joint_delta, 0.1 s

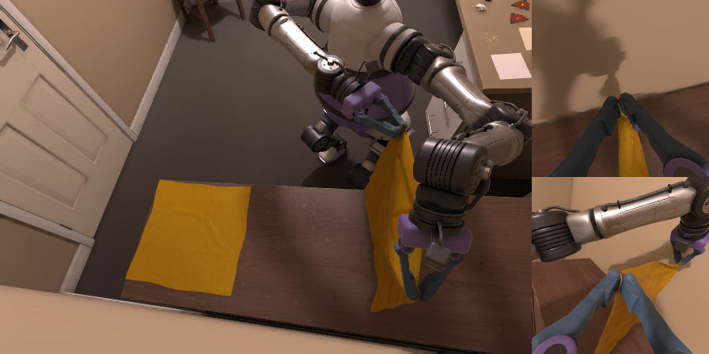R joints 120 -19 -97 67 29 6 -92, 371 392 1162, 1 100 -7, 100 0 8, 1. L joints 119 57 -83 60 60 -91 -141, 592 625 1166, 52 44 -73, 69 -72 5, 1. Torso joints 104. Camera 754 577 1688, -17 -47 -87, -79 60 -17

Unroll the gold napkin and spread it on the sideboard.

R497520488531507474513499 L477504506522506517529499
